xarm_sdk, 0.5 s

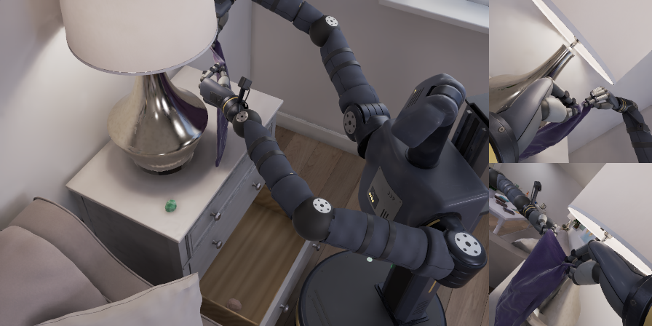R 424 -572 1111, 39 41 -82, 56 61 57, 0, tips 19 51 120, 28 57 126, 5 39 119, -10 42 56, -22 42 51. L 436 -432 1123, -40 -91 -9, -91 41 -8, 0, tips 14 -39 125, 24 -48 125, 7 -50 126, -10 -43 56, -22 -42 51. Camera 692 661 2007, -19 -63 -75, -96 28 1
right.set_servo_cartesian([424.0, -571.9, 1111.3, 145.5, 0.5, 137.2])
right.set_gripper_position(0)
right.move_thumb(18.5, 50.8, 120.3)
right.move_index(28.1, 56.9, 126.3)
right.move_middle(5.1, 39.3, 119.2)
right.move_ring(-10.0, 42.5, 56.2)
right.move_little(-21.8, 41.6, 51.1)
left.set_servo_cartesian([436.1, -431.7, 1122.6, -137.2, -83.2, -156.6])
left.set_gripper_position(0)
left.move_thumb(14.3, -39.4, 125.2)
left.move_index(23.7, -48.4, 125.1)
left.move_middle(6.8, -50.3, 126.2)
left.move_ring(-9.7, -43.4, 55.6)
left.move_little(-22.0, -41.7, 51.0)

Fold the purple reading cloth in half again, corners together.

right.set_servo_cartesian([413.1, -573.4, 1088.2, 158.2, 4.9, 137.3])
right.move_thumb(19.9, 71.4, 108.6)
right.move_index(20.1, 36.4, 117.3)
right.move_middle(4.3, 35.7, 116.4)
right.move_ring(-10.0, 42.5, 56.0)
right.move_little(-21.4, 41.6, 51.1)
left.set_servo_cartesian([421.2, -432.8, 1093.9, -141.4, -82.5, -153.0])
left.move_thumb(19.8, -75.8, 106.7)
left.move_index(18.3, -32.2, 117.3)
left.move_middle(4.6, -32.1, 115.7)
left.move_ring(-9.8, -43.7, 55.4)
left.move_little(-21.7, -41.7, 51.0)
